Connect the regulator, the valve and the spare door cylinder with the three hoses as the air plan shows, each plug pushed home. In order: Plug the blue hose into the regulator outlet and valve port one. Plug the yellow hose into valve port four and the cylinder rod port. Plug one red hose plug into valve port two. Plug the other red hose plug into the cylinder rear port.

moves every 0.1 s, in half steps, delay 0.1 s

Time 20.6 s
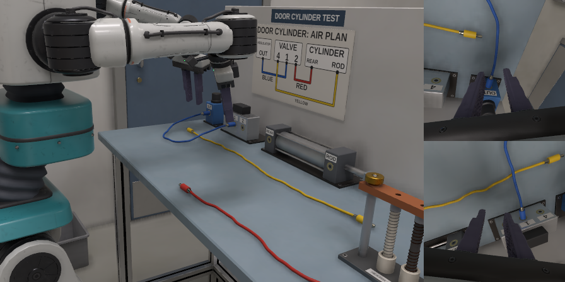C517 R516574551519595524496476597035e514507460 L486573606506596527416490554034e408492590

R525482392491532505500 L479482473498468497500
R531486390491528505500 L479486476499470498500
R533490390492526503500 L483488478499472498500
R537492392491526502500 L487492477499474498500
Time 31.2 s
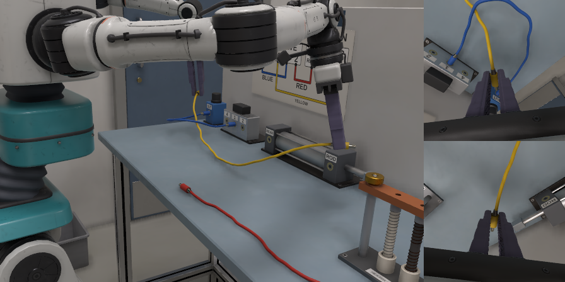C517 R568563457524597495523500597014e512505398 L492563585511597519404506527013e411487586

R480518539500466500500e503498508 L514516492499536496500
R481522538501466502500 L515520493499536496500
R484526538501464502500 L513526495499536498500
R487530535500464500500 L513530495499536498500
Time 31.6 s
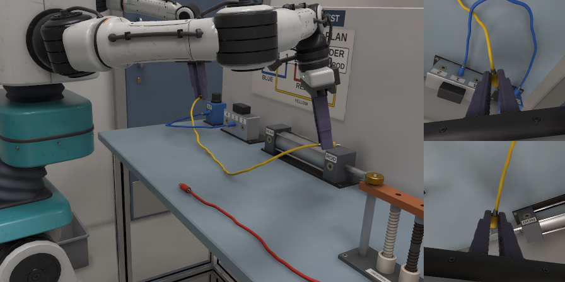C517 R563567466524597501497500600014e512506399 L495567584518597515415508552013e410491588

R489532531500466500500 L515532496499534496500e496516508
R491534530500466500500 L515534496499534496500
R494536528500466500500 L515536496500536497500
R498536527500466500500 L517536499500536497500
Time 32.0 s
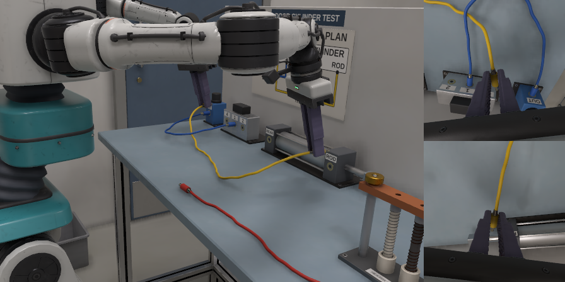C517 R561575473523597507471500596014e513508401 L498575583523597509432509573013e410496590

R503540526500470500500 L518540504499532498500
R507542525500476500500 L521542504499526498500
R517540525500486500500 L529540511500514497500
R526534523 L532534515
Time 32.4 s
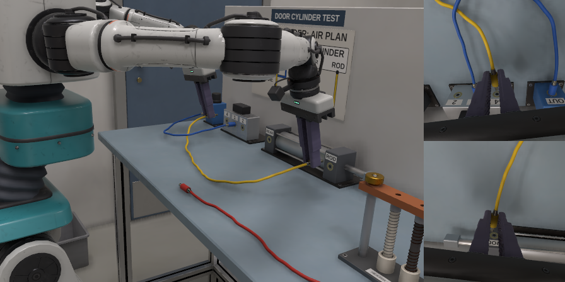C517 R562584479521597511452500587014e515511405 L503584583526597503450511586013e413504589

R520520515 L521520511
R508506504502500499500 L507506505500500500500
hold
hold
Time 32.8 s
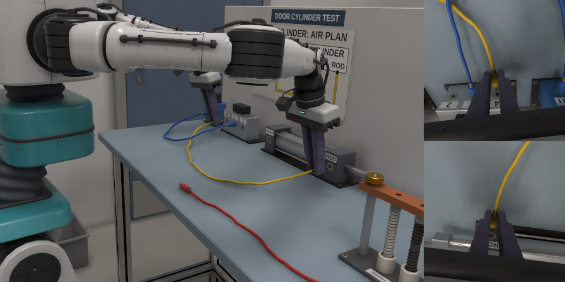C517 R565587481521597512451500587014e516512407 L506587585526596503450511586013e415506588

hold
R502500503e502492506 L503500500e499500498
R507498505 L507500502501502502500e511498491
R509498505 L509500505
